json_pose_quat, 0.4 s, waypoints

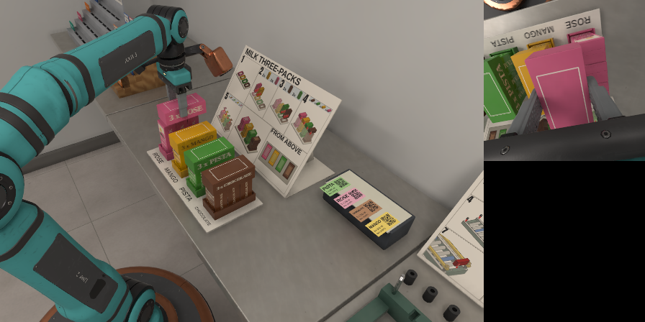R 380 238 192, 0 -1 -100, -2 100 -1, 55. Base. Camera 80 -555 694, 42 64 -64, 84 -54 0
{"arm": {"position": [0.380, 0.238, 0.192], "rotation": [0.001, 0.011, -1.000, 0.005], "gripper": 0.055}, "base": [0.000, 0.000, 0.000]}

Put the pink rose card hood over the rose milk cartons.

{"arm": {"position": [0.384, 0.287, 0.174], "rotation": [0.002, 0.011, -1.000, 0.001], "gripper": 0.052}}
